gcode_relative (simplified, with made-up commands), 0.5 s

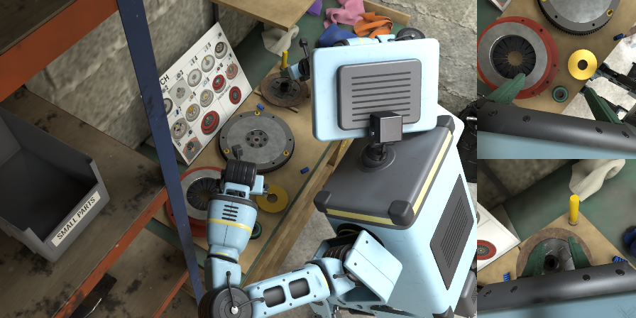R 585 -379 96, 65 -28 -71, -40 -92 -1, 42. L 422 190 172, 15 -30 -94, -89 -45 0, 110. Base. Camera 89 724 1237, 31 -48 -82, -84 -55 0

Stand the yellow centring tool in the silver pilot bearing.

T1 G91 G1 X11.8 Y-56.4 Z-4.1 A-1.7 B-2.9 C5.6 S41.9
